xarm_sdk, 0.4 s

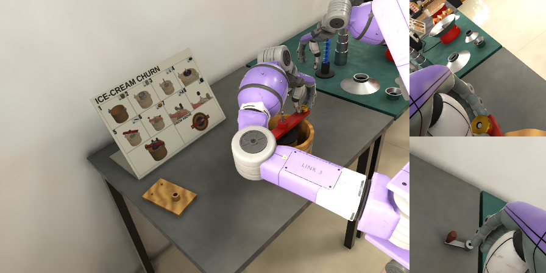R 661 -270 961, 0 0 -100, 97 -26 0, 47, tips 15 16 124, 24 77 125, 7 78 125, -10 40 66. L 525 -57 942, 0 0 -100, 2 100 0, 19, tips 15 -29 124, 24 -64 125, 6 -63 125, -10 -43 56. Base. Camera -19 678 1557, 66 -44 -61, -64 -76 -14
right.set_servo_cartesian([661.1, -269.5, 960.5, -179.9, 0.0, 74.9])
right.set_gripper_position(414)
right.move_thumb(15.1, 15.7, 124.1)
right.move_index(24.1, 77.1, 125.0)
right.move_middle(6.6, 77.8, 125.2)
right.move_ring(-10.2, 40.1, 66.0)
left.set_servo_cartesian([525.5, -57.4, 941.8, -180.0, 0.0, 178.8])
left.set_gripper_position(172)
left.move_thumb(15.4, -29.2, 123.8)
left.move_index(23.7, -64.1, 125.2)
left.move_middle(6.2, -63.3, 124.6)
left.move_ring(-10.0, -42.7, 55.7)
base.move(0.0, 0.0, 0.0)

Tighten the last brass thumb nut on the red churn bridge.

right.set_servo_cartesian([660.9, -269.4, 960.7, -179.9, 0.0, 74.9])
right.set_gripper_position(415)
right.move_thumb(15.2, 15.8, 124.1)
right.move_index(24.1, 76.7, 124.9)
right.move_middle(6.6, 77.9, 125.2)
right.move_ring(-10.2, 40.1, 66.1)
left.set_servo_cartesian([525.6, -57.8, 941.9, -179.9, -0.1, 156.7])
left.set_gripper_position(43)
left.move_thumb(17.6, -50.1, 116.9)
left.move_index(22.3, -52.1, 121.2)
left.move_middle(6.3, -55.1, 121.4)
left.move_ring(-10.0, -42.3, 55.7)
base.move(0.2, 0.0, 0.0)
